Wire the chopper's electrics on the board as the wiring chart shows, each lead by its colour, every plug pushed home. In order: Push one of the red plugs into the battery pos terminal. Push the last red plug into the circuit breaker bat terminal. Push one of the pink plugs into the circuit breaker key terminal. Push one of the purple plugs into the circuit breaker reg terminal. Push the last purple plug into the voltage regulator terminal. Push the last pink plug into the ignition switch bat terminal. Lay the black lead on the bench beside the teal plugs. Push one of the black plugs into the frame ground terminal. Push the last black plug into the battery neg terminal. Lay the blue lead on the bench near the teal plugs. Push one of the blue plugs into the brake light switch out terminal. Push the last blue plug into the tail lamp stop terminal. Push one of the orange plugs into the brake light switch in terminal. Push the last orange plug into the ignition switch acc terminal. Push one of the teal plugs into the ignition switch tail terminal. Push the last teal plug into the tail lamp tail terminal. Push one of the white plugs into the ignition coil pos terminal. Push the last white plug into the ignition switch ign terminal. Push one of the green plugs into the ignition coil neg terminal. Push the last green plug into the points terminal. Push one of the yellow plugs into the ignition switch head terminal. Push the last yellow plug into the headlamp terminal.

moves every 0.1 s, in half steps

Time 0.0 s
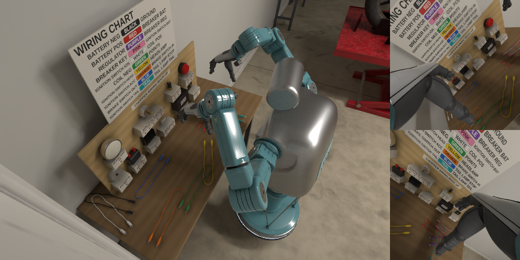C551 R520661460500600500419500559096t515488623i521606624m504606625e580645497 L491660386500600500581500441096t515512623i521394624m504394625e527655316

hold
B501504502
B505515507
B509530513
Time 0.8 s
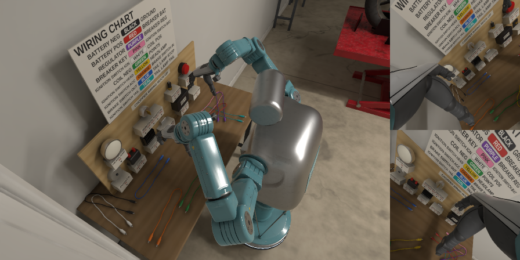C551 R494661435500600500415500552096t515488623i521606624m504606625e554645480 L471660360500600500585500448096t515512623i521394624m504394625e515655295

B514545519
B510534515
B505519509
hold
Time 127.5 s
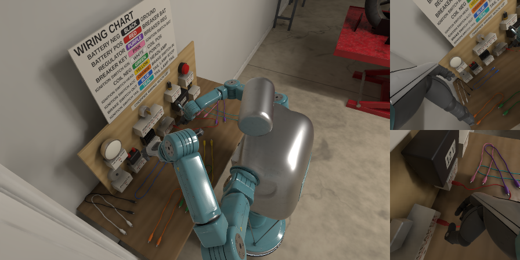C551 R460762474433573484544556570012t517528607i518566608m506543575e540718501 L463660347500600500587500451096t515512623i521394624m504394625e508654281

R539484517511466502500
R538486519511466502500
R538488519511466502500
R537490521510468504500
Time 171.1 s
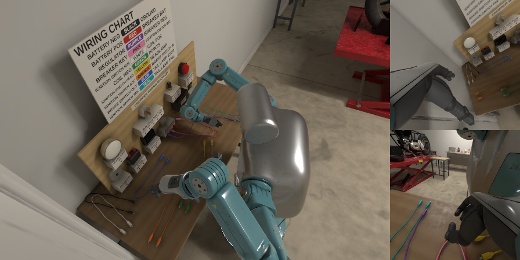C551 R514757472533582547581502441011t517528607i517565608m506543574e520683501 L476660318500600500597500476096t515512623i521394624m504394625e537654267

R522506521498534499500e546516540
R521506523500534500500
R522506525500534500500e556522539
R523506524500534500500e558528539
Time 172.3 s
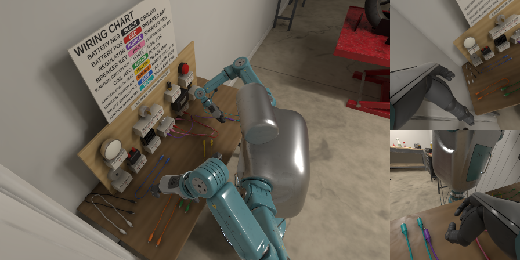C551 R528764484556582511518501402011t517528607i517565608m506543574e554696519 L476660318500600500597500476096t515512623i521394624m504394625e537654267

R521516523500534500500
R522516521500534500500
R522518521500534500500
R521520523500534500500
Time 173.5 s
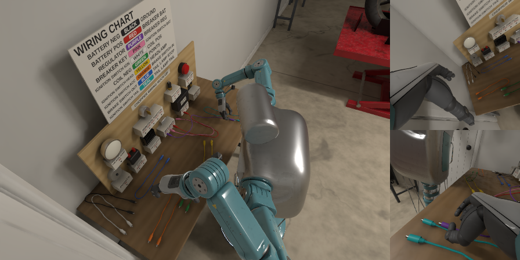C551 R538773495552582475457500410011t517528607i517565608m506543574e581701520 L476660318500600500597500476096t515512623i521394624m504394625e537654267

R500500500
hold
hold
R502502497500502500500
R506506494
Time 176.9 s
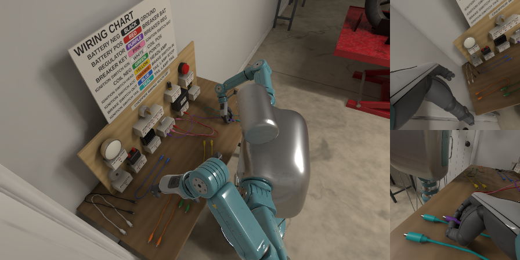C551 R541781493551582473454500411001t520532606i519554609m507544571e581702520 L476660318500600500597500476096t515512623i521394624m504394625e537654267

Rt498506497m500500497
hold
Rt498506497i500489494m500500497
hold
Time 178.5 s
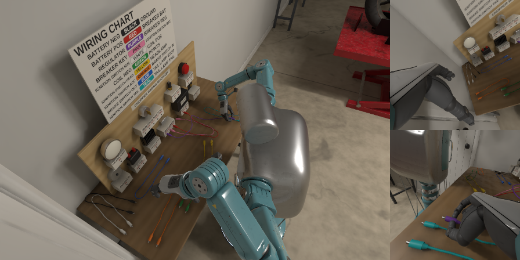C551 R541776492551582473454500411002t519533608i520554610m507545563e584702519 L476660318500600500597500476096t515512623i521394624m504394625e537654267

Rt499503497i500493496
R500500500
hold
hold
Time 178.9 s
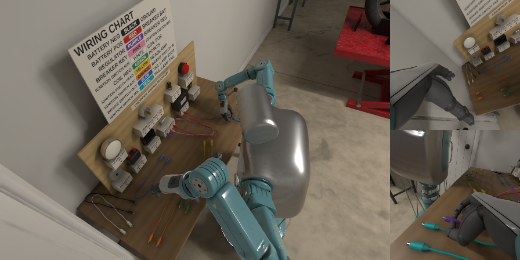C551 R541775492551582473454500411002t518533607i520554610m507545564e585702519 L476660318500600500597500476096t515512623i521394624m504394625e537654267

R496496495502494501500
R492490490502488501500
R486482484502480501500
R482476479503474499500
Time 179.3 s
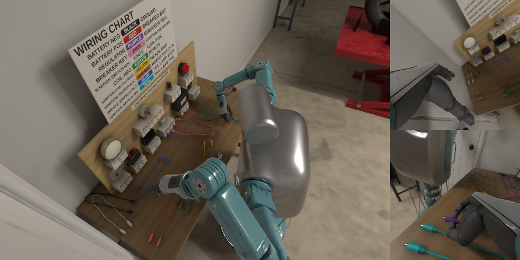C551 R539773490552582478461501408002t518533607i520554610m507545565e582701520 L476660318500600500597500476096t515512623i521394624m504394625e537654267

R479474477504470500500
R478472475504468500500
R476474474503466499500
R476474474503466499500
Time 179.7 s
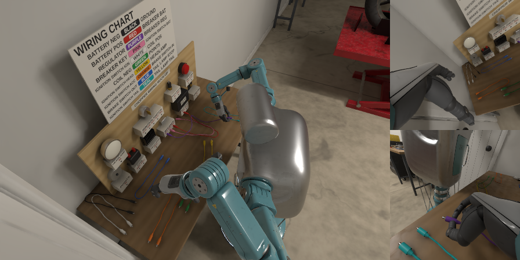C551 R535768486555583492480503402002t518533607i520554610m507545565e572700521 L476660318500600500597500476096t515512623i521394624m504394625e537654267

R478476475504466500500
R478476475504466500500
R476476474504466500500
R475476472503466499500
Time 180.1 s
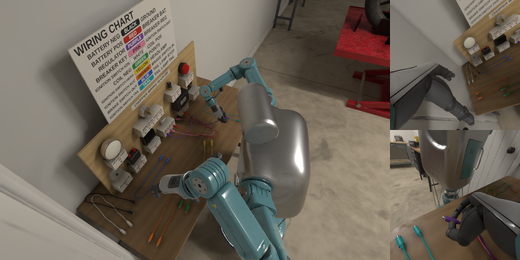C551 R530762481555583508506506400002t518533607i520554610m507545565e560698520 L476660318500600500597500476096t515512623i521394624m504394625e537654267

R474478474503466499500
R475482475504466500500
R474484474504466500500t501503498m500500501
R474484474504466500500
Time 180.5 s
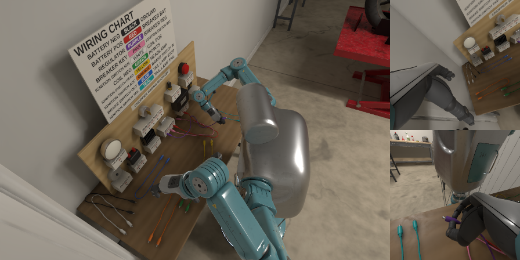C551 R524758476550582527534510406002t519533607i520554610m507545565e547696517 L476660318500600500597500476096t515512623i521394624m504394625e537654267

R472486473504466500500
R473486471504466500500
R473488471503466502500
R474490474503466507500
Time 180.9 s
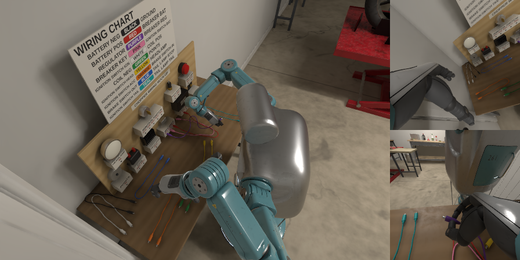C551 R518755470541582541556513418002t519533608i520554610m507545565e534694511 L476660318500600500597500476096t515512623i521394624m504394625e537654267

R474490477504468509500
R475488480503468511500
R473490479503468511500
R473492476503468511500
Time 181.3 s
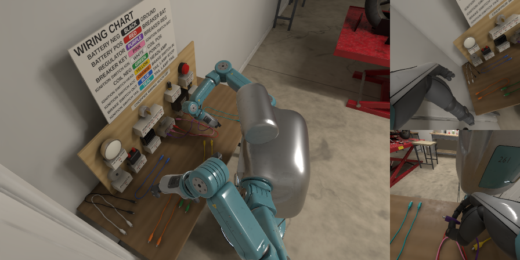C551 R512752466524583551573519434002t519533608i520554610m507545565e525691506 L476660318500600500597500476096t515512623i521394624m504394625e537654267

R470492477503468511500
R469492478503466514500
R470494479503466514500
R469496481503468511500
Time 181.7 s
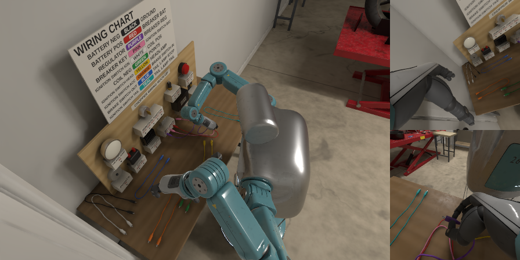C551 R505751461503583556584528454002t519533608i520554610m507545565e518689500 L476660318500600500597500476096t515512623i521394624m504394625e537654267

R469494481503468511500
R468494483504468512500e477474469
R467492482504468512500e477464465
R466492479502468513500i500493496
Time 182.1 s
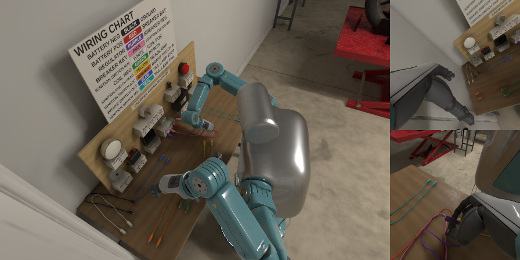C551 R497750458483581556590536476002t519533608i520554610m507545565e512684493 L476660318500600500597500476096t515512623i521394624m504394625e537654266

R466494479502466513500m500500499
R463494479503466511500
R462496478503468511500
R462498478504468512500
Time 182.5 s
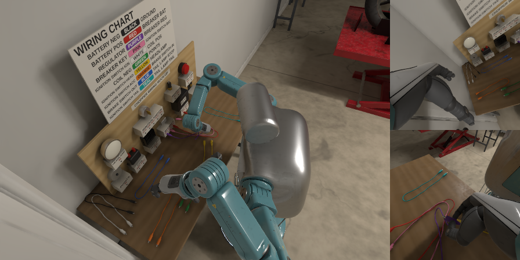C551 R488748453463578551590544498002t519533608i519554609m507545565e509682487 L476660318500600500597500476096t515512623i521394624m504394625e537654266

R461498480503468514500
R461498480502468513500
R459500479503466511500
R456500480504466512500
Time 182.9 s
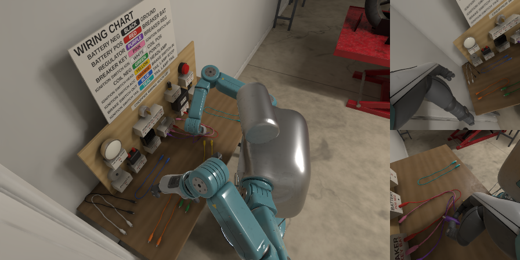C551 R479748448445573542583551521002t520533608i519554609m507545565e506681482 L476660318500600500597500476096t515512623i521394624m504394625e537654266

R454500476503468511500e489490476
R452500475501468510500
R449506468497466508500
R448516463496466507500
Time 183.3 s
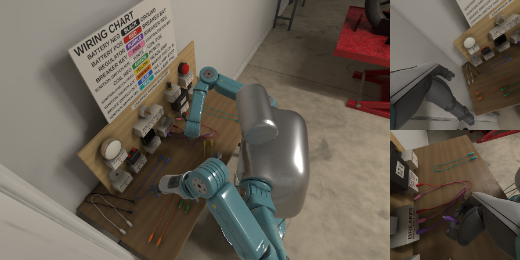C551 R468748442432568527572556540002t520533608i519554609m507545564e504680478 L476660318500600500597500476096t515512623i521394624m504394625e536654267

R442532457494466506500m500500501
R435542457495468504500t500504497i502492496m499500500
R433548460495468504500t500505496i502492495m500500499e483542478
R435548464495468504500t500506496i502491494
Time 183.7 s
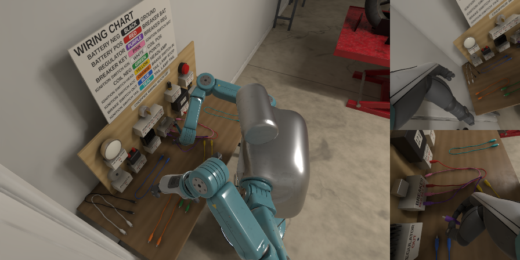C551 R454756432426566508559560554002t520533607i520554610m506545564e500686473 L476660318500600500597500476096t515512623i521394624m504394625e537654267

R437546473493466503500i501490494
R437544480493466503500t500507495i500489493m500500499
R439536495495472504500
R445526508495478504500
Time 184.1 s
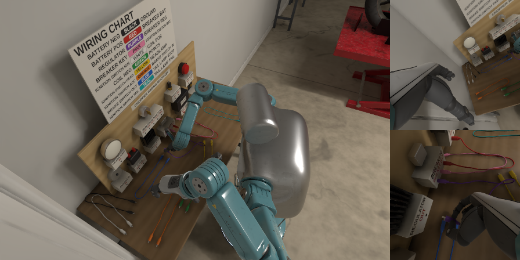C551 R441765427425565488545563564002t519533608i520554610m507545563e498693471 L476660318500600500597500476096t515512623i521394624m504394625e537654267

R454516516
R465510518499496502500
R481504512t500506496i501490494
Rt500504497i501492495
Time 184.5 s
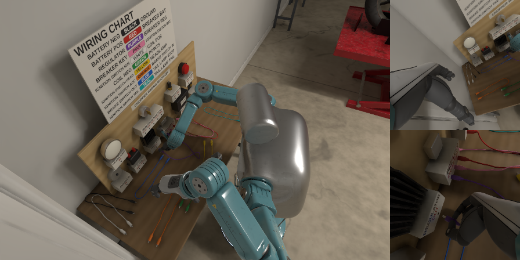C551 R433768430425564483540564565002t519533608i519554610m507545563e499695472 L476660318500600500597500476096t515512623i521394624m504394625e537654267

Rt500503497i501493496
R500500500m500500501
hold
R499498502498494499500m500500502
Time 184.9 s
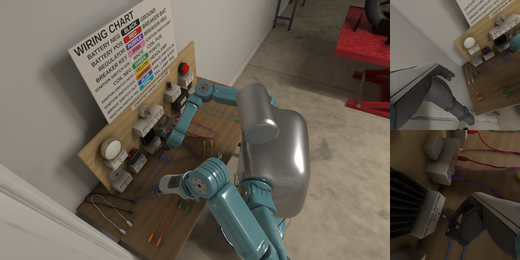C551 R433768430425564483540564565002t519533608i519554610m507544564e499696472 L476660318500600500597500476096t515512623i521394624m504394625e537654267

R499498506499490497500
R497498508499488497500
R497498508498486496500
R495498508498486496500
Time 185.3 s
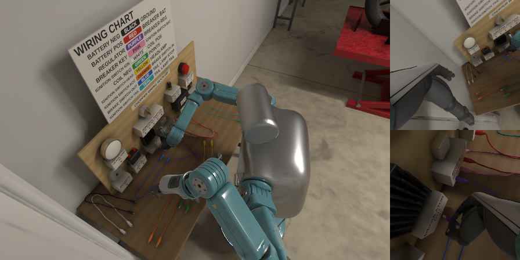C551 R433767432429566475535564568002t519533608i519554610m507544565e500695475 L476660318500600500597500476096t515512623i521394624m504394625e537654267

R495500508498488499500
R493500507498494499500
R494500506
R492498505
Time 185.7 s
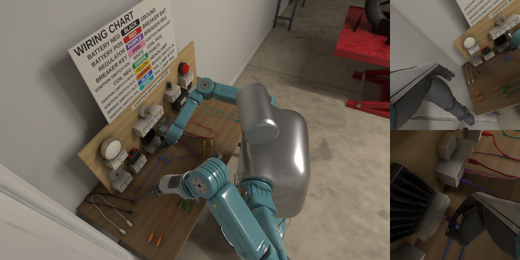C551 R432767433430566472533565569002t519533608i519554610m507544565e501695477 L476660318500600500597500476096t515512623i521394624m504394625e537654267

R494500506
hold
hold
Rt500504497i502492495m500500499
